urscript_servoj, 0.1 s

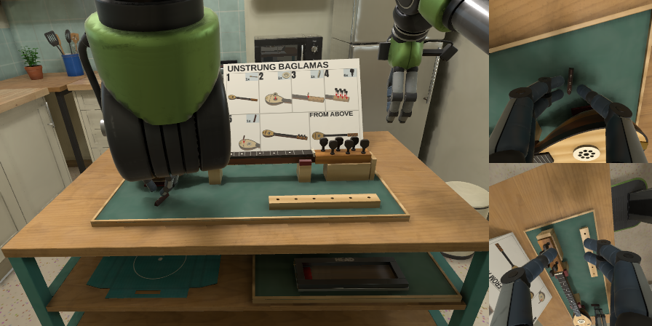R joints -18 5 111 -18 -80 -154, 529 -112 1093, 1 0 -100, -98 18 -1, 40, tips 0 -29 146, 12 28 147, -12 28 147. L joints 16 7 81 -35 -68 -116, 514 404 932, 0 0 -100, 31 95 0, 19, tips 0 18 145, 12 -18 146, -12 -17 146. Torso joints 829. Base. Camera -102 162 1289, 90 6 -44, 4 -100 -5
servoj([-0.3128, 0.0864, 1.9397, -0.3165, -1.3911, -2.6942]) # right
rq_move(174) # right
set_thumb([0.000, -0.029, 0.146]) # right
set_index([0.012, 0.028, 0.147]) # right
set_middle([-0.012, 0.028, 0.147]) # right
servoj([0.2760, 0.1289, 1.4150, -0.6133, -1.1855, -2.0276]) # left
rq_move(217) # left
set_thumb([0.000, 0.018, 0.145]) # left
set_index([0.012, -0.018, 0.146]) # left
set_middle([-0.012, -0.017, 0.146]) # left
set_torso([0.829])
set_base([0.000, 0.000, 0.0000])

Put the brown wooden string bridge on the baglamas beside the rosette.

servoj([-0.3129, 0.0705, 1.9705, -0.3249, -1.4133, -2.6871]) # right
rq_move(173) # right
set_thumb([0.000, -0.030, 0.146]) # right
servoj([0.2761, 0.1337, 1.3870, -0.6197, -1.1654, -2.0126]) # left
rq_move(216) # left
set_thumb([0.000, 0.019, 0.145]) # left
set_index([0.012, -0.018, 0.147]) # left
set_middle([-0.012, -0.018, 0.147]) # left
set_base([0.000, 0.000, -0.0002])
